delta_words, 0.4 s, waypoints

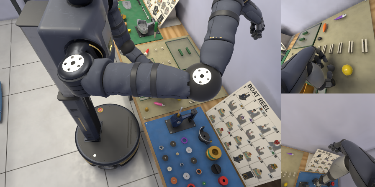R 362 461 556, 0 100 0, 100 0 0, 96, tips 15 -12 123, 21 106 124, 4 106 125, -13 107 122, -28 104 102. L 239 986 634, 2 100 3, -60 3 -80, 17, tips 17 -24 106, 17 -69 108, 6 -43 74, -10 -40 66, -21 -39 60. Base. Camera 1764, 2 85 53, 100 -3 0

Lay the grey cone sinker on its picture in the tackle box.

R left 1 down 1 near 1t500500500 L down 17 near 1 tipaway 0 close 1t500500500i500500500m500500501r500500500l501500500 B501500500
